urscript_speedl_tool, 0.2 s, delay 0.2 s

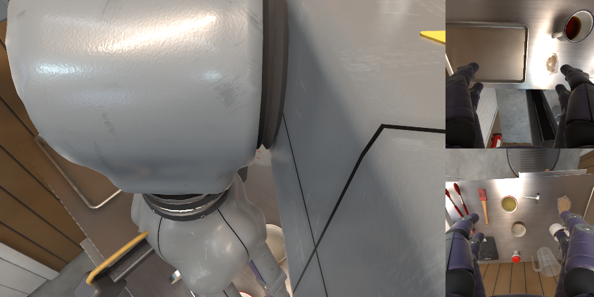R -31 325 97, -1 100 1, -72 -2 70, 151, tips 22 -87 176, 22 87 176, -22 87 176, -22 -87 176. L -283 392 428, 0 100 0, 73 0 -68, 151, tips 22 88 176, 22 -88 176, -22 -88 176, -22 88 176. Camera 1517, -3 77 64, 100 4 0

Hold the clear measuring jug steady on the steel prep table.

speedl(in_tool([-0.039, -0.030, -0.023, -0.21, 0.01, 0.28]), a=5) # right
rq_move(0) # right
set_thumb([0.000, 0.000, 0.000]) # right
set_index([0.000, 0.000, 0.000]) # right
set_middle([0.000, 0.000, 0.000]) # right
set_ring([0.000, 0.000, 0.000]) # right
speedl(in_tool([0.000, 0.000, 0.000, 0.00, 0.00, 0.00]), a=5) # left
rq_move(0) # left
set_thumb([0.000, 0.000, 0.000]) # left
set_index([0.000, 0.000, 0.000]) # left
set_middle([0.000, 0.000, 0.000]) # left
set_ring([0.000, 0.000, 0.000]) # left
